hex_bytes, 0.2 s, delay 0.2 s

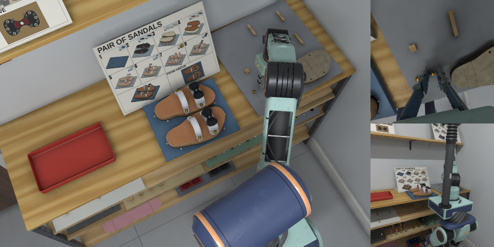R 238 1394 769, 0 100 0, 91 0 41, 23. Base. Camera 1428, -5 92 40, 100 5 0

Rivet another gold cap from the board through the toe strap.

7FE80180A800800800D5C800800800
